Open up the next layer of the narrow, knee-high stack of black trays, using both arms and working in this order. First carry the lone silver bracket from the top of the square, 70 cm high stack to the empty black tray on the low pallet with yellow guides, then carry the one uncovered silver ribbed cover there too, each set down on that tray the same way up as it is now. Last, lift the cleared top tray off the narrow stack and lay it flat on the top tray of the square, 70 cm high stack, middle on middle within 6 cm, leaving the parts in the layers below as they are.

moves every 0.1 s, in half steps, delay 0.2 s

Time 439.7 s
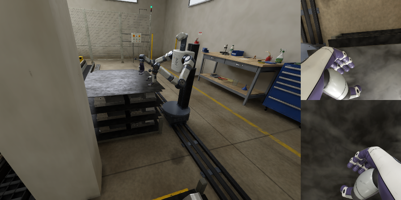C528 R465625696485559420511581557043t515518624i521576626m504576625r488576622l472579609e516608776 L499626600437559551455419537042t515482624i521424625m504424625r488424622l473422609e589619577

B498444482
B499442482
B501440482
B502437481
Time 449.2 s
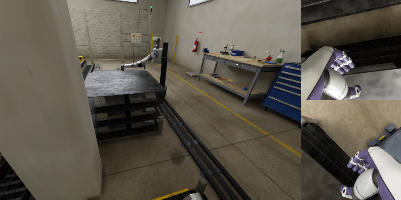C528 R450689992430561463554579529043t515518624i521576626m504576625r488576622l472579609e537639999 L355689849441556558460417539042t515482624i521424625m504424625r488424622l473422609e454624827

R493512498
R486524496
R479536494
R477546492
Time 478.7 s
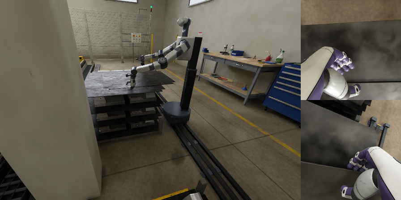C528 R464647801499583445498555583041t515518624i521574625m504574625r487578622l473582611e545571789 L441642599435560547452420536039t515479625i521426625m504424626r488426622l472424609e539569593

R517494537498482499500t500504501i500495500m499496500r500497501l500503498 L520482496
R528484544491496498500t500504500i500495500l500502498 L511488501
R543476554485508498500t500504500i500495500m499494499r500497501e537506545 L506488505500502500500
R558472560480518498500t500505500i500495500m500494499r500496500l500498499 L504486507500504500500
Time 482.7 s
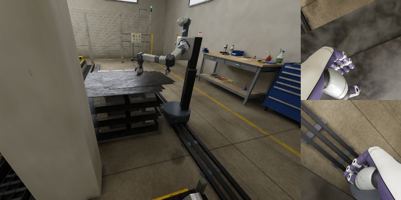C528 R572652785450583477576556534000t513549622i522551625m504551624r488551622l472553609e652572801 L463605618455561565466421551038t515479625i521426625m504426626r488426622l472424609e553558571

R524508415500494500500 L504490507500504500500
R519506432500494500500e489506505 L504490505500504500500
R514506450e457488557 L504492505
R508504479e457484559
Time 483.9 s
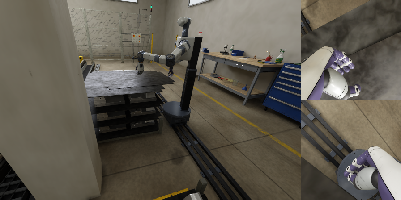C528 R580654759451583474574555539000t513549622i522551625m504551624r488551622l472553609e649575801 L465602620458561567468421552038t515479625i521426625m504426626r488426622l472424609e553557571

R446500473500496500500
R436498469
R422498465
R418498464
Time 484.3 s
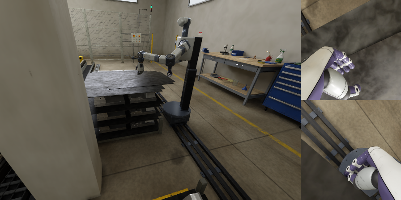C528 R574655756453584473573555541000t513552621i522552626m504553625r488551622l472553609e644582799 L465601620458561567468421552038t515479625i521426625m504426626r488426622l472424609e553557571

R420498464e418548485
R422496463e403536502
R422496465e396528509
R422496465e397522504
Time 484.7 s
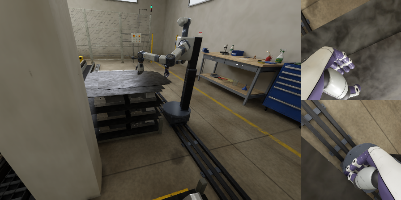C528 R560654749452584473573555541000t513552621i522552626m504553625r488551622l472553609e631593793 L465601620458561567468421552038t515479625i521426625m504426626r488426622l472424609e553557571

R421498466498502501500e398516500
R422498465e399508497
R425496466e403504496
R430496469e408498494
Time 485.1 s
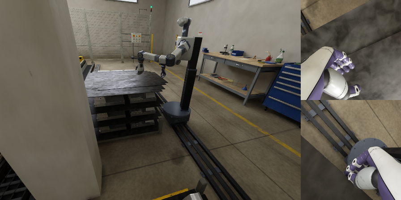C528 R545654742452584473573555540000t513552621i522552626m504553625r488551622l472553609e611598794 L465601620458561567468421552038t515479625i521426625m504426626r488426622l472424609e553557571

R437496471e420496493
R447498476e436496490
R456498480e454500487
R468498485
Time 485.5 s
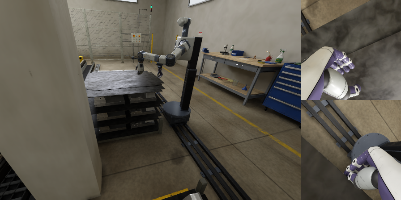C528 R532654736452584473573555540000t513552621i522552626m504553625r488551622l472553609e594598793 L465601620458561567468421552038t515479625i521426625m504426626r488426622l472424609e553557571

R481498491
hold
hold
R515488508e500484527 Lt500504500i500497501m500497500r500497500l500497500
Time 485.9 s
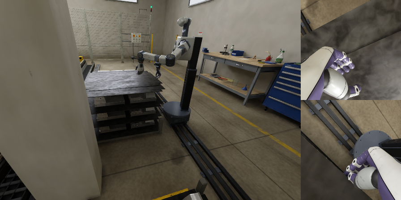C528 R527654733452584473573555540000t513552621i522552626m504553625r488551622l472553609e587598791 L465601620458561567468421552038t515479625i521426625m504426626r488426622l472424609e553557571

R535474519499502504500t506524485i497480490e511470549 Lt500509500i500492501m500492500r500492500l500492500
R533446526497502509500t504511494i498492496m500500498r499508501l499507501 Li500493500
R516420524492500515500t502483502i500512500m500514501r499518501l498518502
R501406523489500518500t502468504i501528501m500526501r500529501l499527501
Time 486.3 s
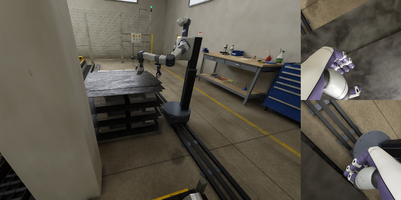C528 R529651735451583473573556539000t514551621i522551626m504553625r488551622l472553609e588595796 L465602620458561567468421552044t514483625i521423626m504424626r488423622l472421609e553557571

R496412520489500518500t502464504i501530501m500523502r501521499l501523499 Li500499500
R494426514490500516500t500473502i499520500m500515500r501511499
R495440512493500512500m500508499r500506499l501506498
R498466507496500507500
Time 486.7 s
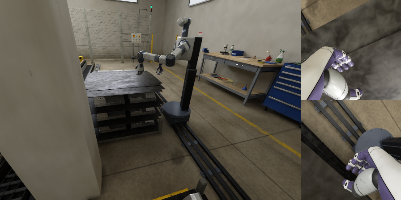C528 R531634739442575468566567535034t515525625i523575627m504574626r488577623l471578611e592587806 L465601620458561567468421552054t514488625i521419625m504419626r488418622l472416609e553557571

Ri500500499l500502500
hold
hold
hold
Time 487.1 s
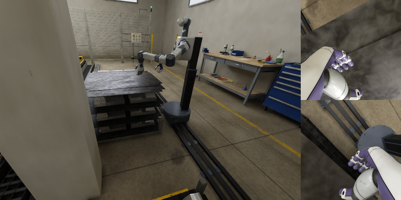C528 R530626741437570465562572533055t515512625i521581626m504582625r488582622l472585609e593584810 L465602620458561567468421552055t514489625i521418625m504419626r488418622l472416609e553557571

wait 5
R500498500
hold
hold
hold
hold
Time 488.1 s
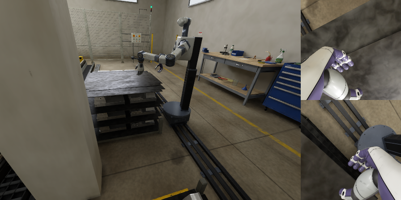C528 R530626741437570465562572533055t515512625i521582625m504582625r488582622l472585609e593584810 L465602620458561567468421552055t514489625i521418625m504419626r488418622l472416609e553557571

hold
hold
hold
hold
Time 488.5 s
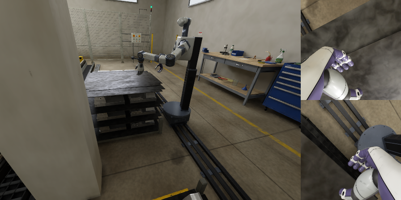C528 R530626741437570465562572533055t515512625i521582625m504582625r488582622l472585609e593584810 L465602620458561567468421552055t514489625i521418625m504419626r488418622l472416609e553557571

done
